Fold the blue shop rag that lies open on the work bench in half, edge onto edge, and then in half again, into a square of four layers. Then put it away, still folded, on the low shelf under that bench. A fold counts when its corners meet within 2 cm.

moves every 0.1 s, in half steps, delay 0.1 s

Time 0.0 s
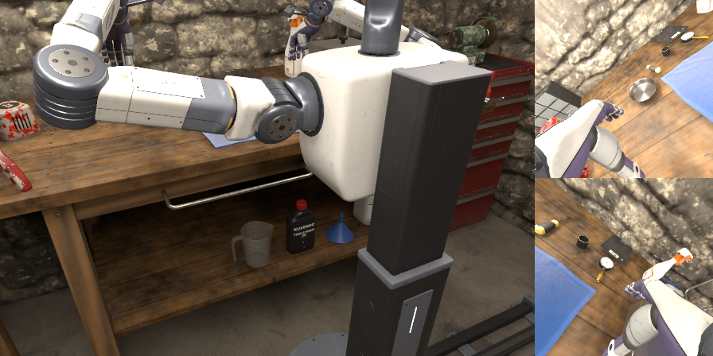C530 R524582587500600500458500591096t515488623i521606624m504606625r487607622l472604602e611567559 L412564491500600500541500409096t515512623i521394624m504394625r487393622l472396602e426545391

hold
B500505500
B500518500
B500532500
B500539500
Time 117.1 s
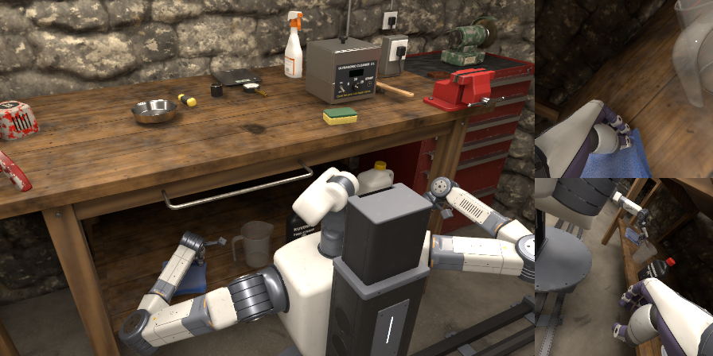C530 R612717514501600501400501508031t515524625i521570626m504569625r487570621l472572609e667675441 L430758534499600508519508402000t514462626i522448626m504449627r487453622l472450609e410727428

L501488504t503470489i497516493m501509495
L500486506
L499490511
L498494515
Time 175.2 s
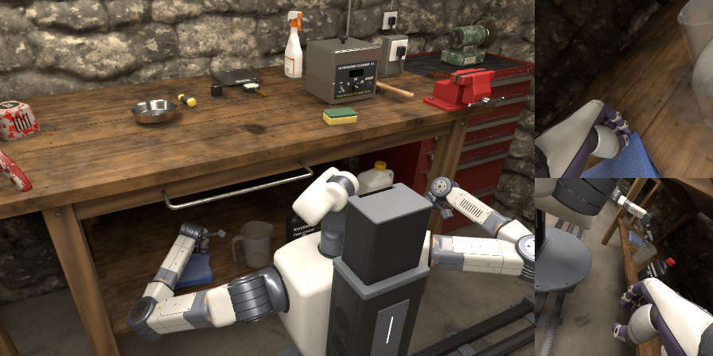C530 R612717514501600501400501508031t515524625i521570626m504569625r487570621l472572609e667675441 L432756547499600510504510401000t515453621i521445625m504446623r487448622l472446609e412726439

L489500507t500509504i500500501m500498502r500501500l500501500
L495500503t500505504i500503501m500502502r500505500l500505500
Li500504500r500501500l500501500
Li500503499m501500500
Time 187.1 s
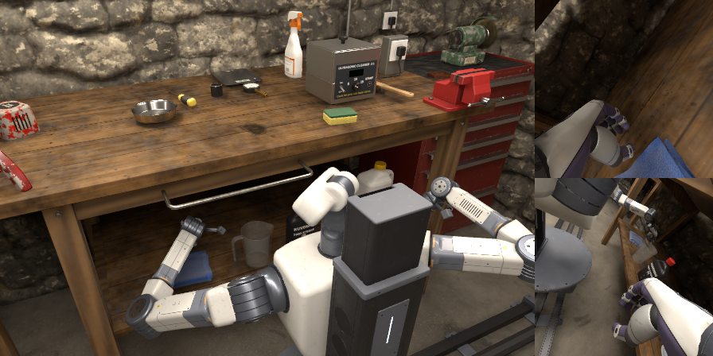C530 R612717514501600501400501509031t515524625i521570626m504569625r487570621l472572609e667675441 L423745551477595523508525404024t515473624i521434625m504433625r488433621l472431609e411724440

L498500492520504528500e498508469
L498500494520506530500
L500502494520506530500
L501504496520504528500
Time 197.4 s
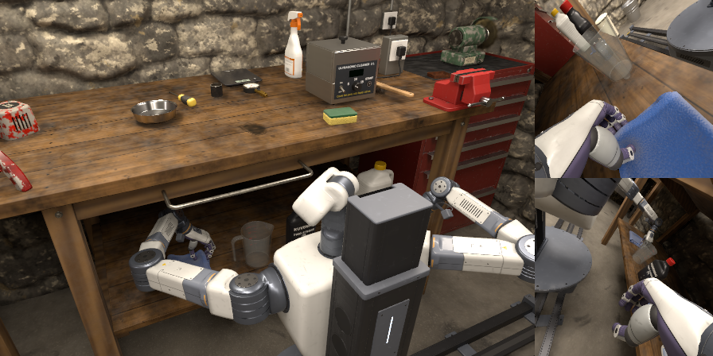C530 R612717514501600501400501508031t515524625i521570626m504569625r487570621l472572609e667675441 L429760542490599497405490470028t515472623i521430625m504428625r488430621l472428609e410699460

L496502499499500504500t501488497i499507499m500505499r500504500l500504500
L495502497m500505500r500504500l500504500
L495500497499500502500t500494499i500505500m500504500r500504500l500504500
L493500498t500494499i500505499m501504500r500504500l500504500
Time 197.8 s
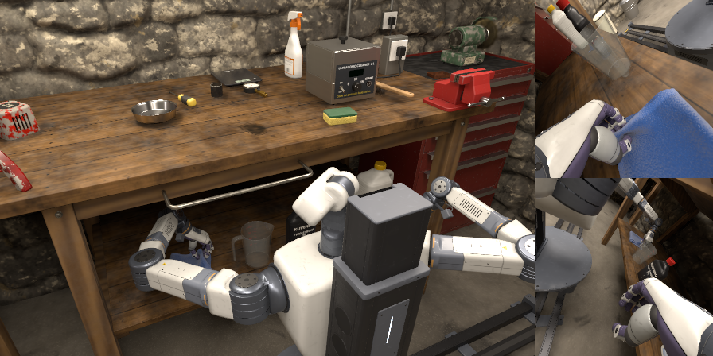C530 R612717514501600501400501509031t515524625i521570626m504569625r487570621l472572609e667675441 L428760542488599496405487470010t516460620i520437624m504434624r488434621l472432609e410699460

L493498498501500498500t500494499i500506499m501504500l500504500
L493498498503500495500t500493498i500507498m500505499r500504500l500504500
L491500496504500491500t500493497m500505499
L491498498503500489500t500492497i500507498m500505499r500503500l500502500
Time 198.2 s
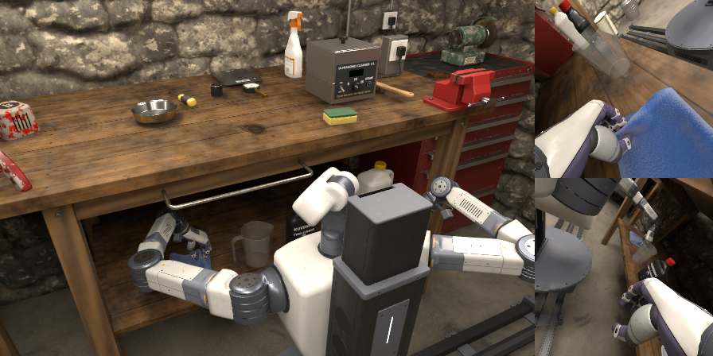C530 R612717514501600501400501509031t515524625i521570626m504569625r487570621l472572609e667675441 L426760541490599497405489470006t517458621i520438624m504436624r488438621l472437609e410699459

L491498498503500487500i500508498
L493500498503500489500l500501500
L496500499502500493500t500492497m500504499r500502500l500502500
Lt500491497i500508498
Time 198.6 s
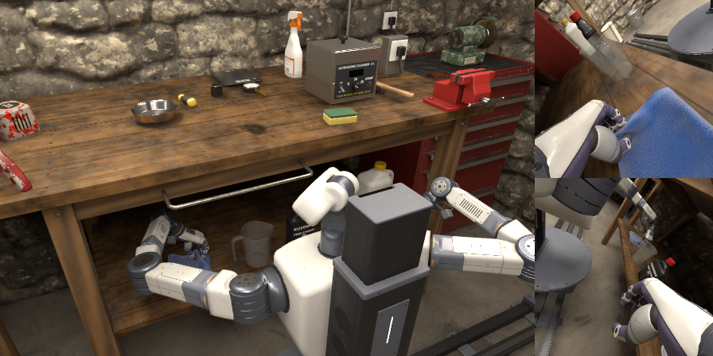C530 R612717514501600501400501508031t515524625i521570626m504569625r487570621l472572609e667675441 L425760541498600500405498470005t517458621i521438624m504438625r488440622l472439609e410701458

Lm500505498
Li500509497
Lm500505498r500501500l500501500
hold
L500496500499500502500
L502488499498500507500t500490496
L502480499495500514500
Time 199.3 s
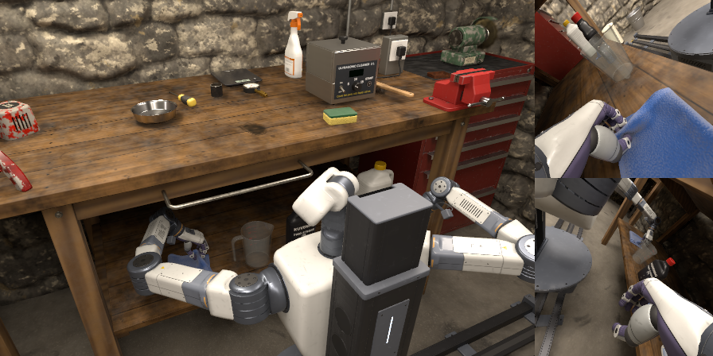C530 R612717514501600501400501508031t515524625i521570626m504569625r487570621l472572609e667675441 L425759541498600499405498470005t517458621i521439625m504438625r488442622l472441609e410701458

L500476500495500520500
L498472499492500525500
L497472497493500527500r500501500e500464506
L495470497492500525500e501460512
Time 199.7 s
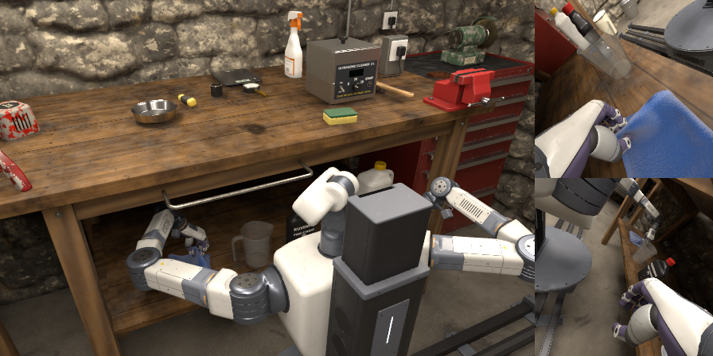C530 R612717514501600501400501509031t515524625i521570626m504569625r487570621l472572609e667675441 L424754541485599495406484470005t517458621i521439625m504439625r488442622l472441609e409696459

L495474497492500523500
L497480497494500518500
L497486497497500511500t500489496
hold
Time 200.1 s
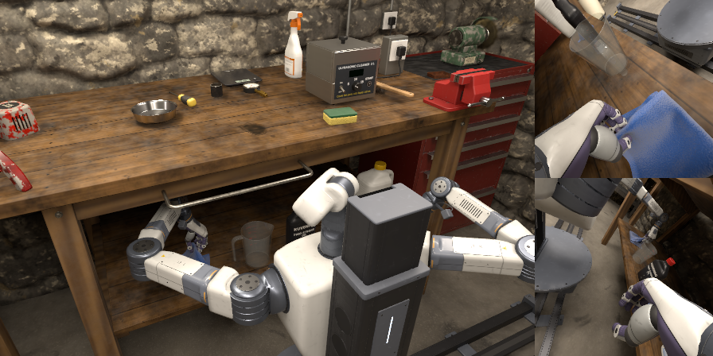C530 R612717514501600501400501509031t515524625i521570626m504569625r487570621l472572609e667676441 L423749540468594490410467472004t517459622i521439624m504439624r488443622l472441609e410690461

L498498501499500502500
Li499509498m500505499
hold
Ll500501500
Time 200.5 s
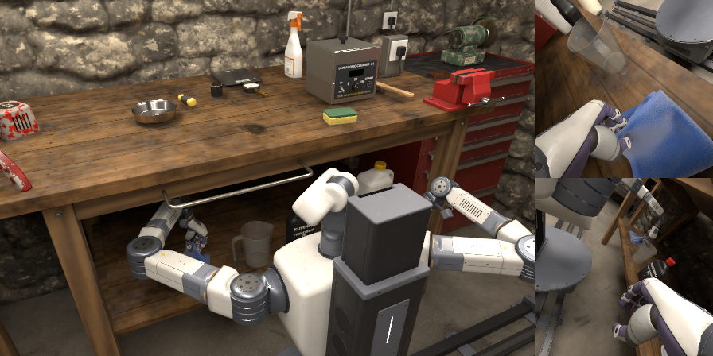C530 R612717514501600501400501509031t515524625i521570626m504569625r487570621l472572609e667675441 L422748540466593490411464472004t517459622i521439625m504439624r488443622l472441609e410689461

Lt500487495i500510497m501505498r500501500
L502500499498500507500r500502500l500502500
L502498499494500516500
L502496501492500525500
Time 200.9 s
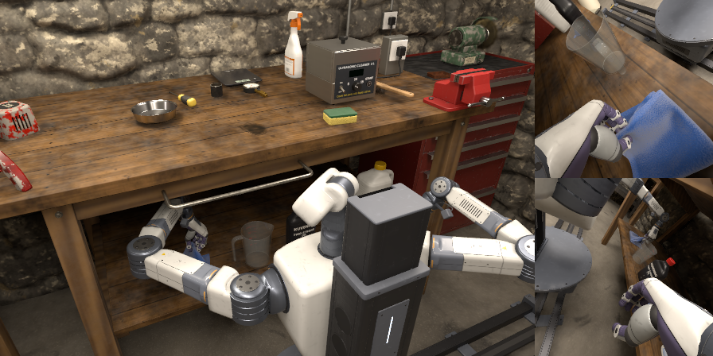C530 R612717514501600501400501508031t515524625i521570626m504569625r487570621l472572609e667675441 L422748539463592488412461472004t517460622i521440625m504440625r488444622l472442609e410688461

L501494502491500529500
L500496500490500532500
L500496500490500532500
L500496500491500527500
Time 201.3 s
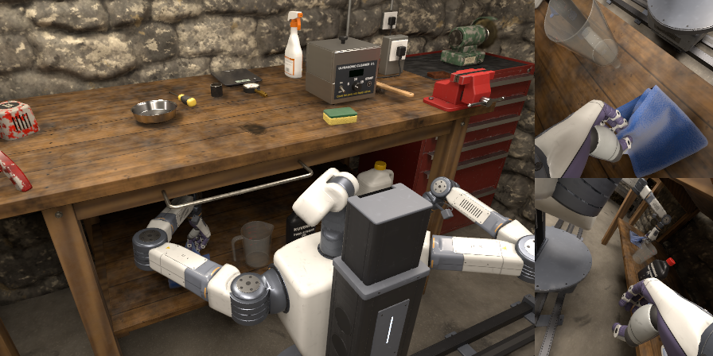C530 R612717514501600501400501509031t515524625i521570626m504569625r487570621l472572609e667675441 L422747539445581483422442475004t517460622i521441625m504440624r488445622l472443609e413685466

L500496500494500522500
L500498500495500514500
hold
hold
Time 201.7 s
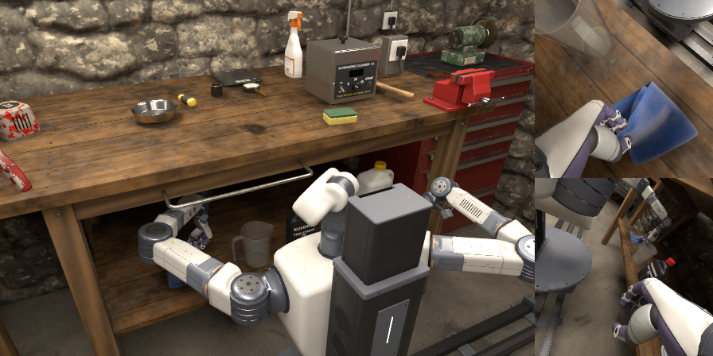C530 R612717514501600501400501508031t515524625i521570626m504569625r487570621l472572609e667675441 L421746539434572479431431478004t517460623i521441625m504441624r488445622l472443609e415683470

L502500501505500488500
L505498503509500479500
L507500502511500470500m500505499
L509504502510500466500e484514477
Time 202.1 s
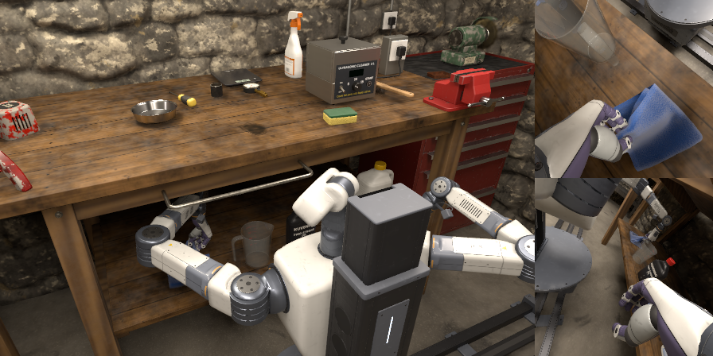C530 R612717514501600501400501508031t515524625i521570626m504569625r487570621l472572609e667675441 L422746540441579482425439476004t517460622i521441625m504441624r488445622l472443609e414684468

L509508502511500464500t500486495e483514476
L509510504511500464500i499510497r500501500
L509514502511500464500
L507514502511500464500t501486494l501501500
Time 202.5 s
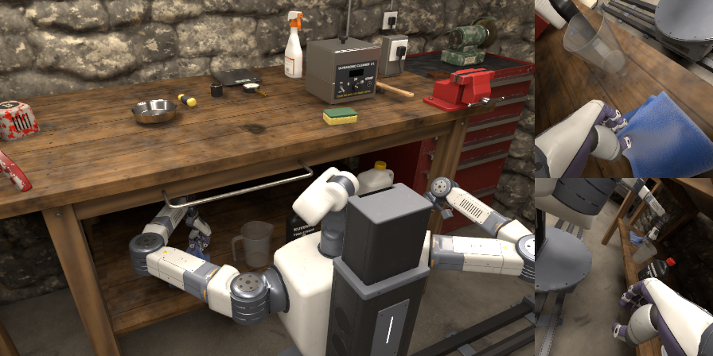C530 R612717514501600501400501508031t515524625i521570626m504569625r487570621l472572609e667675441 L425748541464592489412462472004t517459622i521440626m504440625r488445622l472443609e411687463

L504518501513500463500i500512496m500506498
L504520501513500463500t501486495
L502522501511500464500
L501522502511500464500r500501500
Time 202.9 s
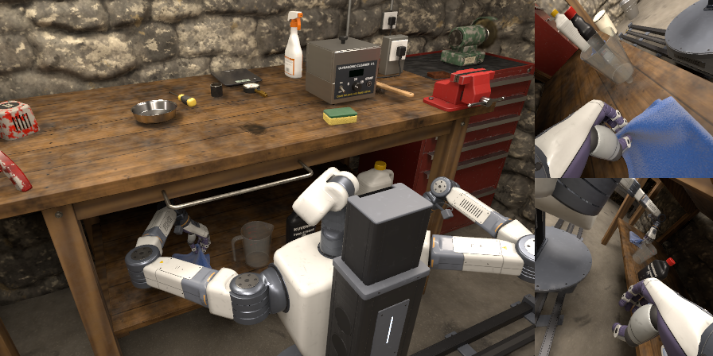C530 R612717514501600501400501509031t515524625i521570626m504569625r487570621l472572609e667675441 L427752541489599497405489470003t517458622i521439626m504440626r488445622l473444609e409695458

L500524500512500466500m501507497l500501500
L498524499510498468500
L498520499509500471500
L498518501506500478500
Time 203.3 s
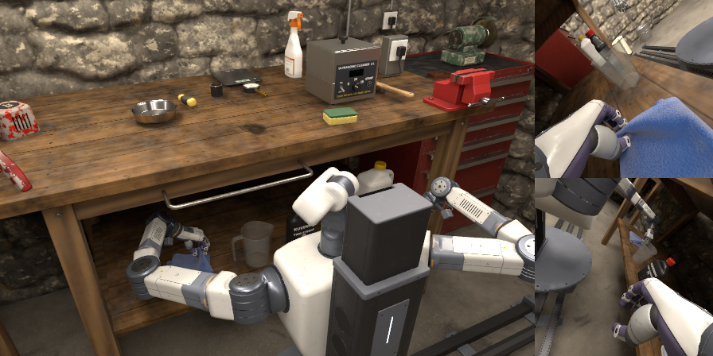C530 R612717514501600501400501509031t515524625i521570626m504569625r487570621l472572609e667675441 L428757541514599505406514470003t517457622i521439626m504440626r488446622l473445609e409703456

L500514500505500486500
L500510500502500493500
L500506500
hold
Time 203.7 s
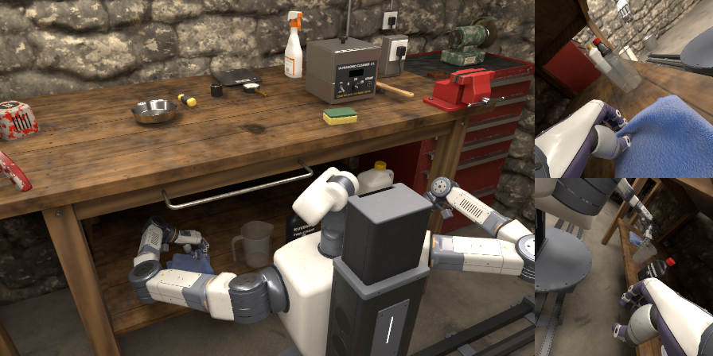C530 R612717514501600501400501509031t515524625i521570626m504569625r487570621l472572609e667675441 L428759542523597508408524471003t517457622i521439626m504440626r488446622l473445609e410707456

hold
hold
L502502501t500489496i499512496m500507497l500499500e499492502
L504502501499500502500t499498499i499507498m500503498r500496500l499495501
L506500500497500505500t498509502i500501499m500499499r500492500l500493500
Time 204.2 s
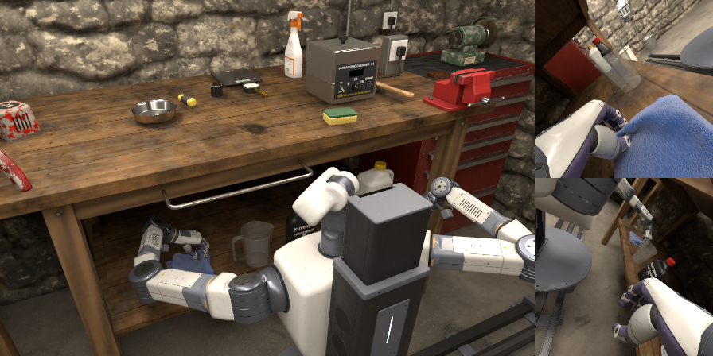C530 R612717514501600501400501508031t515524625i521570626m504569625r487570621l472572609e667675441 L429759542523597508407524470003t517457622i521439626m504440626r488446622l473445609e410707456

L506500500t498513502i500498499m500497499r500490500l501493500
L507500502499500504500t498515502i500495499m500495499r500492500l500493500
L507500502499500504500t499514501i500495499m500495499r500495500l500493500
L507500502497500505500t499515501i500495500m500495500r500495500l499493500
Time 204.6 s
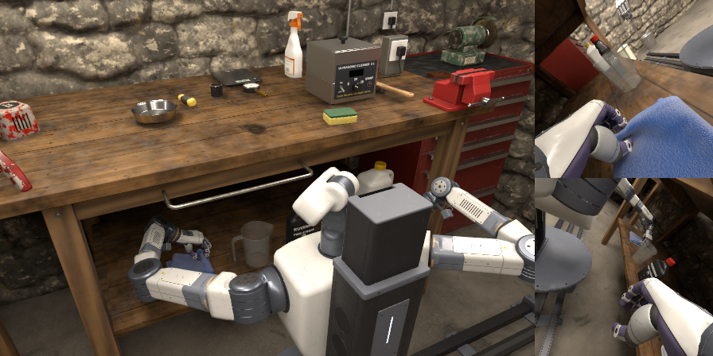C530 R612717514501600501400501508031t515524625i521570626m504569625r487570621l472572609e667675441 L430759542520598506407521470015t515466624i521437625m504436625r488436622l473437609e410706457

L508500500497500505500t500514500i500495500m500495500r500494500l500493500
L508500500497500505500t500513500l500495500
L506500500499500504500t501513500i500494500m500495500r500494500l500494500
L507500502499500504500t501510500
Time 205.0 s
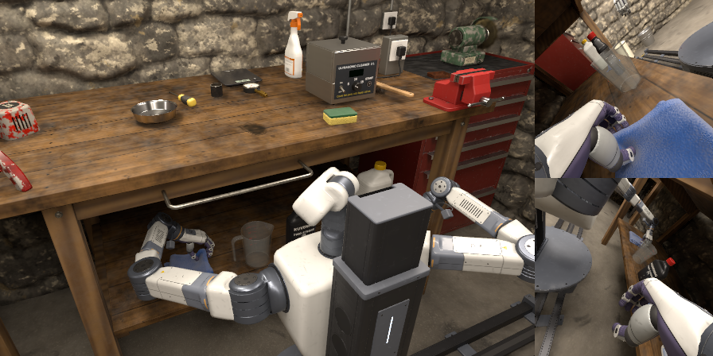C530 R612717514501600501400501508031t515524625i521570626m504569625r487570621l472572609e667675441 L431759542516599505406516470034t514480624i521430625m504430625r488430622l473428609e410705457

L507500502500500506500t501510500i500495500m500494500r500495500l500495500
L507500502498500507500m500496500
L507502502t501504500
L509502502499500502500l500499500
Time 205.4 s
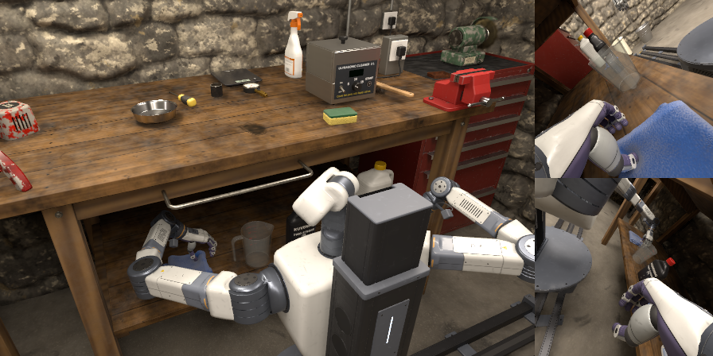C530 R612717514501600501400501508031t515524625i521570626m504569625r487570621l472572609e667675441 L432759542511599504405512470050t515489624i521425625m504424625r488424622l472422609e410704457

L507502502499500504500t500499501
L507502502498500507500t500496501
L507498502t500494501
L507476502499496502500t500493500
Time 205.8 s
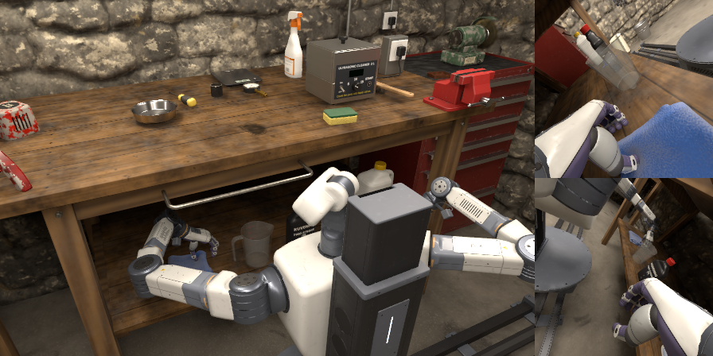C530 R612717514501600501400501508031t515524625i521570626m504569625r487570621l472572609e667675441 L434759543508600502405508470052t515491624i521424625m504424625r488424622l472421609e410703458

L501454504501492502500t500494500
L498448509501480502500t500495500
L499456511499470502500t500498500
L497470513497464503500e488472485
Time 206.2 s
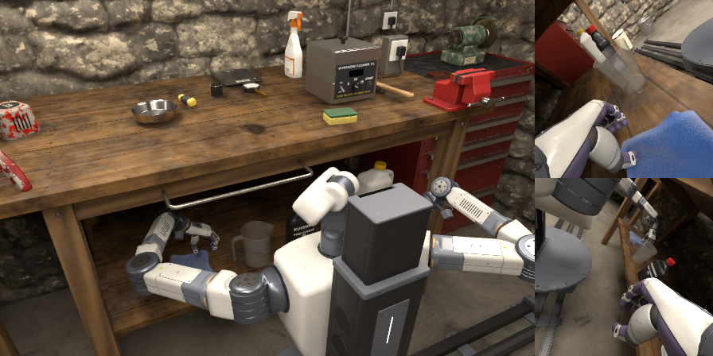C530 R612717514501600501400501509031t515524625i521570626m504569625r487570621l472572609e667675441 L434752544506600503407506463045t515483625i521424625m504424625r488424622l472421609e409700456

L494480516499464502500t500495500i500504500m500505500r500506500l500504500
L492488517499464502500
L492492517499464502500t500495500i500504500l500504500
L492496517499464502500t500499500i500499500m500499500l500504500
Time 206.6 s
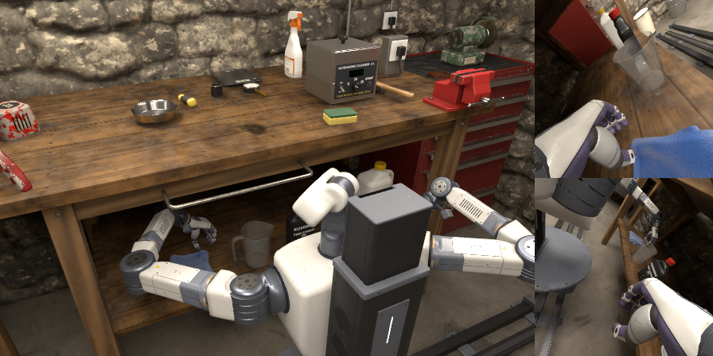C530 R612717514501600501400501509031t515524625i521570626m504569625r487570621l472572609e667676441 L433747547503600502420503440037t515479625i521427625m504427625r488428622l472424609e406695453

L492496517500464500500t500494499i500502500m500501500r500501500
L490498517500464500500t500498500i500503500m500503500
L491498519498464501500t500493499m500502500
L493498519499464502500t500501500m500502500
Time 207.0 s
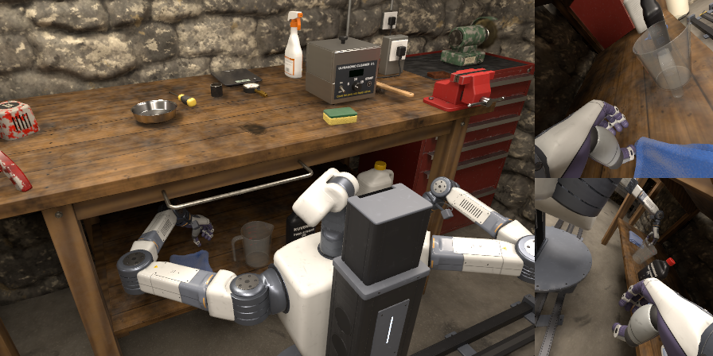C530 R612717514501600501400501509031t515524625i521570626m504569625r487570621l472572609e667676441 L431746550502600502438502421031t515475624i521429625m504429625r488430622l472428609e406693451

L493498519499466502500
L491498515498468501500e501484502
L493498514500474500500e501482502
L496498509500480500500
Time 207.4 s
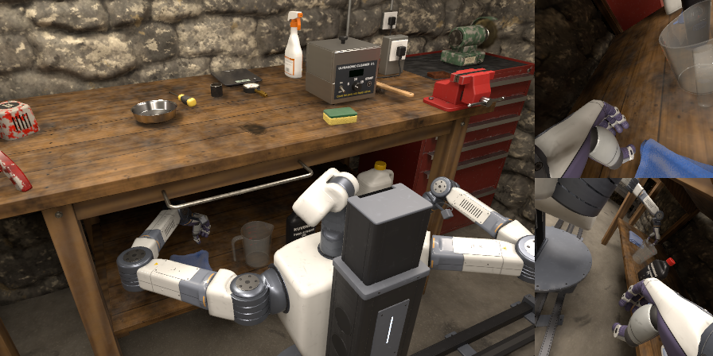C530 R612717514501600501400501508031t515524625i521570626m504569625r487570621l472572609e667675441 L429746554500600500459500409029t515475624i521431625m504431625r488430622l472428609e406691452

L498502507500486500500
L497500505500492500500
hold
hold
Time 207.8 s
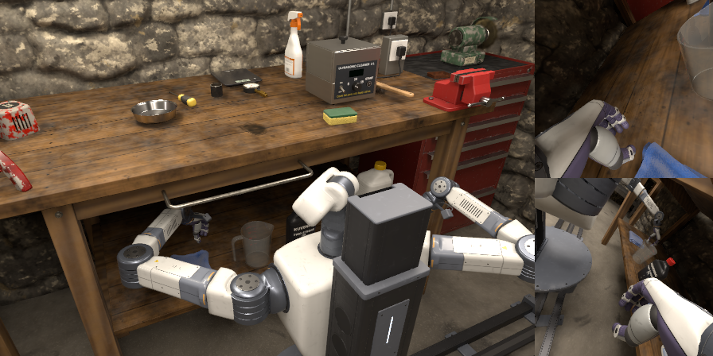C530 R612717514501600501400501508031t515524625i521570626m504569625r487570621l472572609e667675441 L429746556500600501470501405030t515476624i521431625m504431625r488430622l472428609e406689453

hold
L499500498505498505500
L498498494511496511500
L498498492516496514500
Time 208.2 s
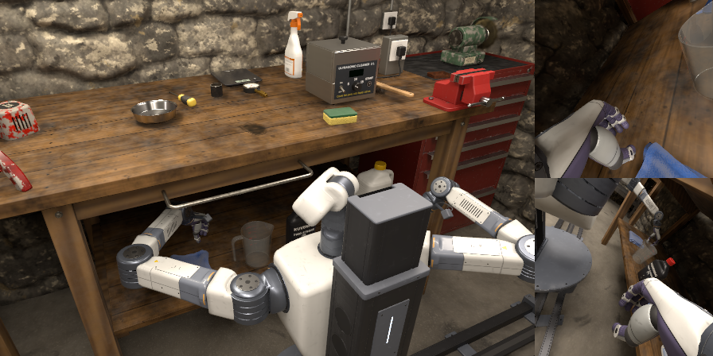C530 R612717514501600501400501509031t515524625i521570626m504569625r487570621l472572609e667675441 L428745556498600503471502404030t515476624i521431625m504431625r488430622l472428609e406689452

L497498490519494516500
L497498490522494519500
L497498490524494520500
L497500490526494520500
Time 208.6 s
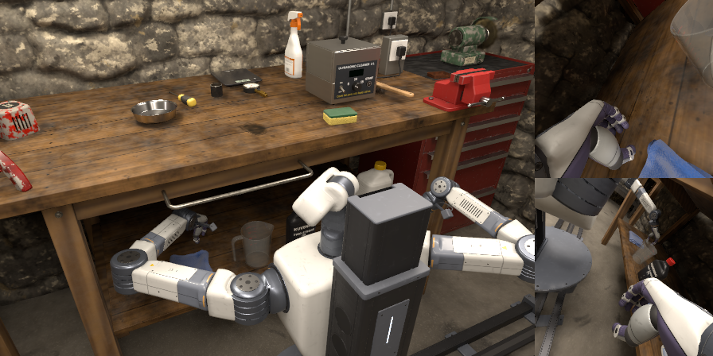C530 R612717514501600501400501509031t515524625i521570626m504569625r487570621l472572609e667675441 L427745554485597517474513404030t515476624i521431625m504431625r488430622l472428609e403688446

L497502490527492522500
L498500492529492523500
L498500492529492523500
L495502491529492523500
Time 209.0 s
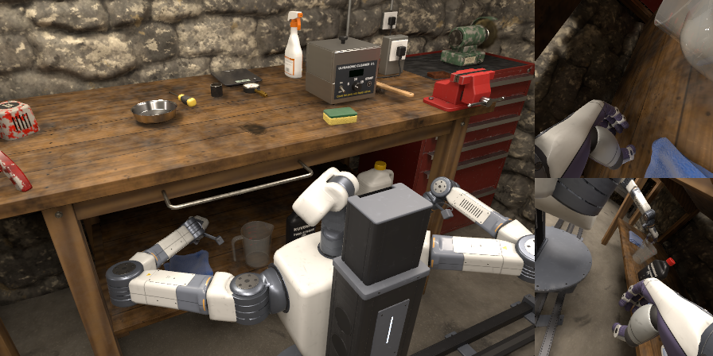C530 R612717514501600501400501509031t515524625i521570626m504569625r487570621l472572609e667675441 L426744553469589534476528407030t515476624i521431625m504431625r488430622l472428609e402693440

L495504491530492525500e501540479
L496506493530492525500
L497508495529492523500
L497508495527492522500
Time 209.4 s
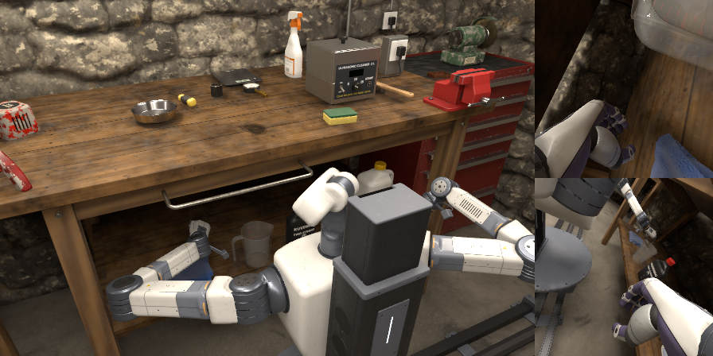C530 R612717514501600501400501509031t515524625i521570626m504569625r487570621l472572609e667675441 L425744552453573549475543413030t515476624i521431625m504431625r488430622l472428609e402701436

L497508495525492522500
L497508497524494520500
L497510497522494519500
L499508498519494516500
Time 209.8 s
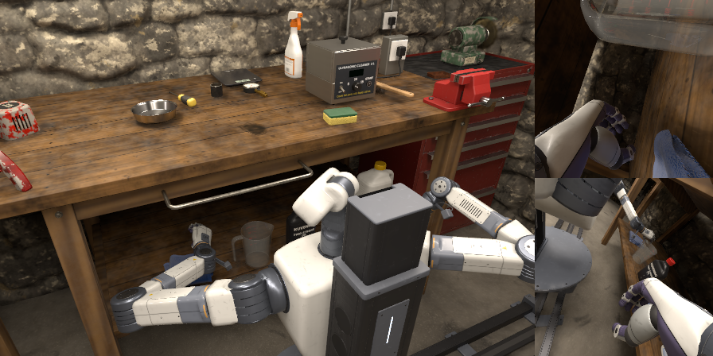C530 R612717514501600501400501509031t515524625i521570626m504569625r487570621l472572609e667675441 L424746551441556558473554420030t515476624i521431625m504431625r488430622l472428609e404711434

L499504498516496512500
L500502500510498508500
hold
hold
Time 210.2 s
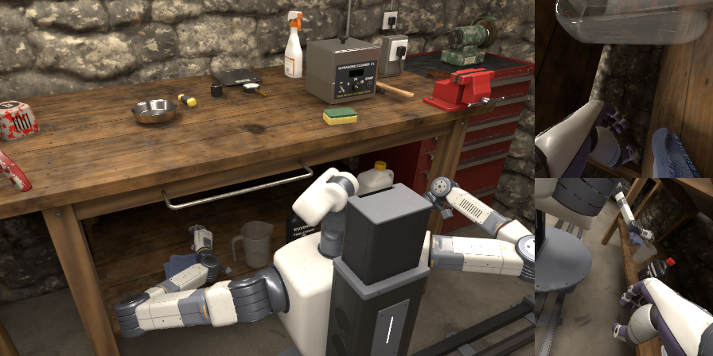C530 R612717514501600501400501508031t515524625i521570626m504569625r487570621l472572609e667675441 L424746551435546561471559425030t515476624i521431625m504431625r488430622l472428609e406716434

hold
L498498499494498493500t500502500i500497500m500498500r500498500l500498500
L497496497491498488500
L495492497487496483500m500498500l500498500
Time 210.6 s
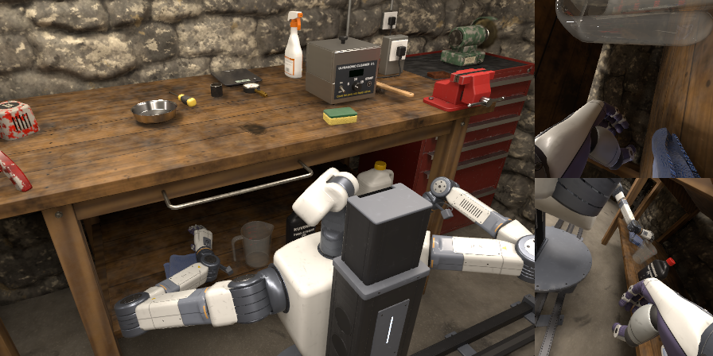C530 R612717514501600501400501508031t515524625i521570626m504569625r487570621l472572609e667675441 L423746551436549560473558423032t515476624i521430625m504430625r488429622l472427609e406716434

L493492498484496479500e493472504
L493490496482494478500e490466503
L493490496481494476500
L495492495480494472500
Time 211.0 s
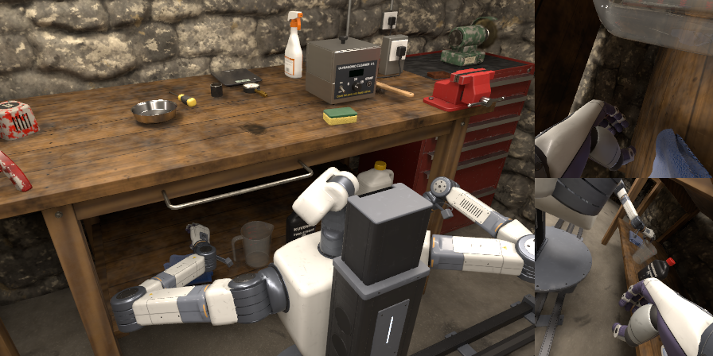C530 R612717514501600501400501508031t515524625i521570626m504569625r487570621l472572609e667675441 L422745550443564551484552416034t515477624i521428625m504429625r488428622l472426609e404710434

L493492498480494472500
L493492498478494471500
L491492496478494471500
L493494496477494469500
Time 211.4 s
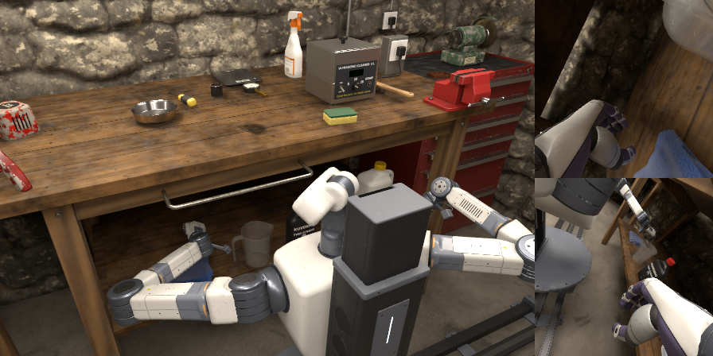C530 R612717514501600501400501508031t515524625i521570626m504569625r487570621l472572609e667675441 L421744549456581538497541409034t515478624i521428625m504429625r488428622l472426609e403705435

L493498496477494469500
L495502497478494471500
L496504499478494473500
L498506499480494472500
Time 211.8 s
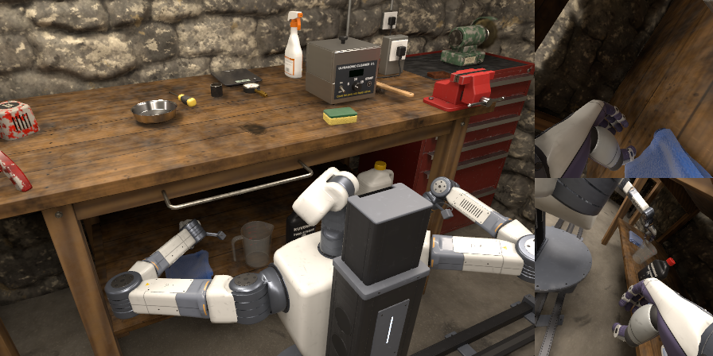C530 R612717514501600501400501508031t515524625i521570626m504569625r487570621l472572609e667675441 L421744547473594522508525404034t515478624i521428625m504429625r488428622l472426609e402700436

L498506499481494474500e500480515
L498506501481494476500
L499504502484496477500
L498504501487496481500
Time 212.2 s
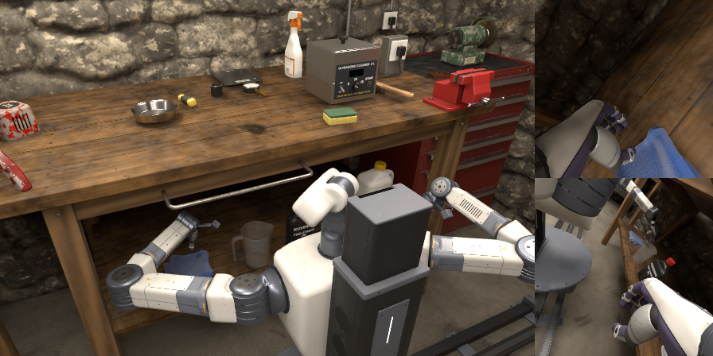C530 R612717514501600501400501509031t515524625i521570626m504569625r487570621l472572609e667676441 L421746547490599508515509402034t515478624i521428625m504429625r488428622l472426609e402696440

L498508499490496484500
L498526499494498491500
L499546498
L501554496
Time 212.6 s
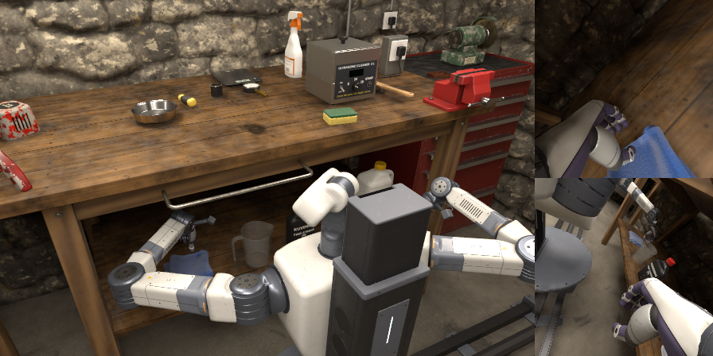C530 R612717514501600501400501509031t515524625i521570626m504569625r487570621l472572609e667676441 L421750546500600501518501402034t515478624i521428625m504429625r488428622l472426609e403696442

L501546498500500500500
L499534498
L500524500
L499514498
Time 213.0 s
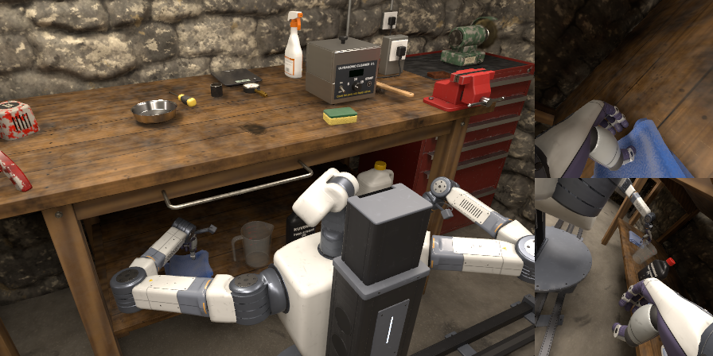C530 R612717514501600501400501508031t515524625i521570626m504569625r487570621l472572609e667676441 L421758546500600501517501402034t515477624i521428625m504429625r488428622l472426609e403700442

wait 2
Lt500501500
Lt500499500i500503500m500502500r500502500l500502500
L500500500500498500500t500496500i500501500m500501500r500505500l500505500
L499500498t500497500i500503500m500504500
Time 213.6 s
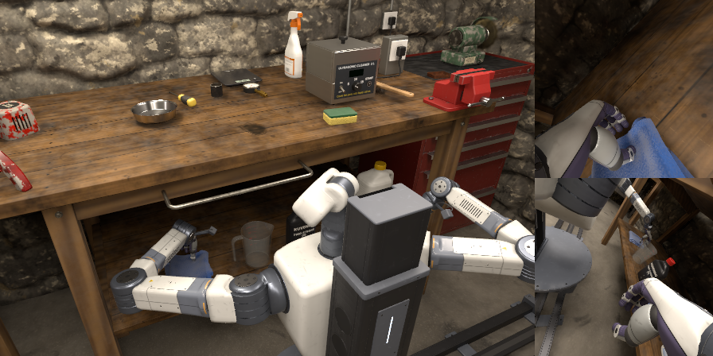C530 R612717514501600501400501508031t515524625i521570626m504569625r487570621l472572609e667676441 L421759546500600501518501402032t515477624i521429625m504429625r488429622l472427609e403701442

L501500496502498499500t500497500i500504500m500504500
L500500494t500497500i500502500m500501500r500503500l500503500
L500502494i500503500m500504500r500503500l500503500
L500502494502500501500t500497500i500504500m500505500r500505500l500505500
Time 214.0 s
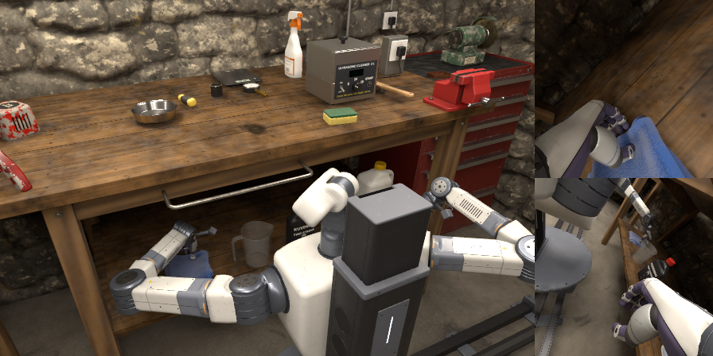C530 R612717514501600501400501509031t515524625i521570626m504569625r487570621l472572609e667676441 L421759545500600502519502402025t515473624i521433625m504432625r488434622l472432609e403701441

L502500493504500501500t500497500
L502500491506500500500i500504500m500505500r500506500l500506500
L502500491506500500500t500498500i500504500m500505500r500506500l500506500
L502500491509500502500t500498500i500504500m500505500r500506500l500506500
